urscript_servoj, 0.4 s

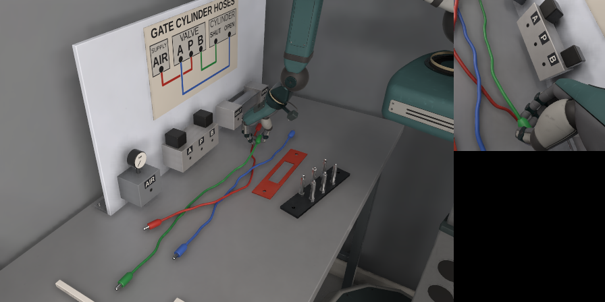R joints -20 57 119 -27 -22, 493 157 48, 2 -23 -97, 79 60 -12, 11, tips 16 35 123, 21 62 125, 4 59 125. Torso joints 860. Base. Camera -176 992 713, 58 -60 -55, -72 -69 0
servoj([-0.3450, 0.9903, 2.0741, -0.4788, -0.3775])
rq_move(227)
set_thumb([0.016, 0.035, 0.123])
set_index([0.021, 0.062, 0.125])
set_middle([0.004, 0.059, 0.125])
set_torso([0.860])
set_base([0.000, 0.000, 0.0000])

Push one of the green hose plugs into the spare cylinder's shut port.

servoj([-0.3483, 0.9092, 1.9881, -0.1436, -0.7592])
rq_move(255)
set_thumb([0.018, 0.055, 0.116])
set_index([0.020, 0.049, 0.120])
set_middle([0.005, 0.051, 0.121])
set_base([0.000, 0.000, -0.0001])
